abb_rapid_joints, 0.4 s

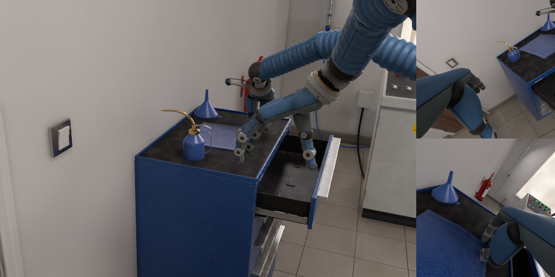R joints 110 22 -7 47 -46 -52 92, 810 -766 168, 1 -3 -100, 3 -100 3, 20, tips 26 52 197, 37 98 200, 7 98 199, -22 99 194. L joints 137 2 58 108 90 57 -77, 592 -100 338, 0 0 -100, -100 0 0, 154, tips 26 17 196, 37 -167 198, 7 -168 200, -22 -169 194. Torso joints 335. Camera 411 1042 840, 30 -88 -37, -94 -33 4
T_ROB_R: MoveAbsJ [110.0,22.4,-7.2,47.1,-46.3,-52.1,91.5], vmax, fine, tool0;
T_ROB_R: g_MoveTo 20.3;
T_ROB_R: Set_thumb [26.3,51.8,197.1];
T_ROB_R: Set_index [36.8,97.9,199.8];
T_ROB_R: Set_middle [7.2,98.0,199.3];
T_ROB_R: Set_ring [-21.9,99.0,193.8];
T_ROB_L: MoveAbsJ [136.9,2.4,58.4,108.1,89.9,57.4,-77.0], vmax, fine, tool0;
T_ROB_L: g_MoveTo 153.6;
T_ROB_L: Set_thumb [26.4,17.3,196.4];
T_ROB_L: Set_index [37.1,-167.1,198.5];
T_ROB_L: Set_middle [7.1,-167.7,199.6];
T_ROB_L: Set_ring [-22.1,-168.6,193.7];
Set_torso [334.6];

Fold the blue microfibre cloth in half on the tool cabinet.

T_ROB_R: MoveAbsJ [109.8,22.3,-7.3,47.2,-46.4,-51.9,91.8], vmax, fine, tool0;
T_ROB_R: g_MoveTo 1.6;
T_ROB_R: Set_thumb [27.4,65.2,194.0];
T_ROB_R: Set_index [36.8,88.7,197.1];
T_ROB_R: Set_middle [7.1,95.0,198.2];
T_ROB_R: Set_ring [-21.9,93.0,193.8];
